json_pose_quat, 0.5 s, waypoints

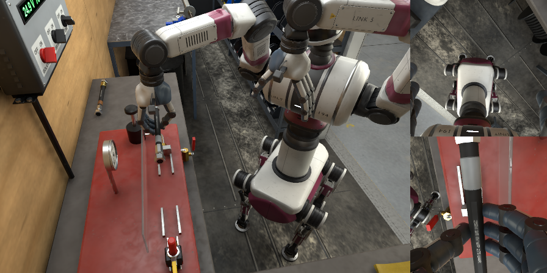R 638 -291 235, 2 -3 -100, 71 -71 4, 9, tips 0 -16 144, 23 11 146, 0 11 146, -23 11 146. L 460 0 333, 0 0 -100, 0 -100 0, 126, tips 0 76 145, 23 -74 147, 0 -74 147, -23 -74 147. Camera 1071 182 751, -61 -43 -67, -57 82 0
{"right": {"position": [0.638, -0.291, 0.235], "rotation": [0.018, 0.924, 0.382, 0.005], "gripper": 0.009, "thumb": [0.000, -0.016, 0.144], "index": [0.023, 0.011, 0.146], "middle": [0.000, 0.011, 0.146], "ring": [-0.023, 0.011, 0.146]}, "left": {"position": [0.460, 0.000, 0.333], "rotation": [0.000, -1.000, 0.000, 0.000], "gripper": 0.126, "thumb": [0.000, 0.076, 0.145], "index": [0.023, -0.074, 0.147], "middle": [0.000, -0.074, 0.147], "ring": [-0.023, -0.074, 0.147]}}

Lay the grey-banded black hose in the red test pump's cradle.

{"right": {"position": [0.719, -0.192, 0.150], "rotation": [0.047, 0.923, 0.382, 0.018], "gripper": 0.000, "thumb": [0.000, 0.004, 0.135], "index": [0.023, 0.001, 0.142], "middle": [0.000, 0.001, 0.142], "ring": [-0.023, 0.001, 0.142]}}
